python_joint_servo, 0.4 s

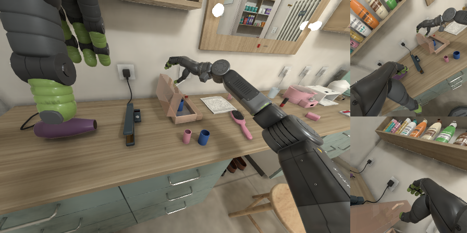R joints 105 40 -67 61 124 -34 -43, 785 -187 990, 53 50 -69, 50 47 73, 62, tips 14 9 125, 21 87 125, 4 87 125, -12 87 122, -27 87 110. L joints 154 17 -66 96 104 -115 84, 370 18 1138, 0 0 -100, -100 0 0, 96, tips 15 12 123, 21 -106 124, 4 -106 125, -13 -107 122, -28 -104 102. Torso joints 105. Camera 238 -28 1179, 74 -27 -62, -28 -96 9
right.servo_j([1.838, 0.697, -1.173, 1.073, 2.162, -0.589, -0.758])
right.gripper.move(0.062)
right.move_thumb(0.014, 0.009, 0.125)
right.move_index(0.021, 0.087, 0.125)
right.move_middle(0.004, 0.087, 0.125)
right.move_ring(-0.012, 0.087, 0.122)
right.move_little(-0.027, 0.087, 0.110)
left.servo_j([2.691, 0.300, -1.150, 1.681, 1.810, -2.014, 1.472])
left.gripper.move(0.096)
left.move_thumb(0.015, 0.012, 0.123)
left.move_index(0.021, -0.106, 0.124)
left.move_middle(0.004, -0.106, 0.125)
left.move_ring(-0.013, -0.107, 0.122)
left.move_little(-0.028, -0.104, 0.102)
torso.move(0.105)

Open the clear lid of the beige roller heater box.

right.servo_j([1.892, 0.693, -1.263, 1.145, 2.105, -0.514, -0.624])
right.gripper.move(0.063)
right.move_thumb(0.016, 0.008, 0.125)
right.move_middle(0.004, 0.086, 0.125)
right.move_little(-0.028, 0.089, 0.109)
left.servo_j([2.693, 0.299, -1.149, 1.680, 1.810, -2.014, 1.472])
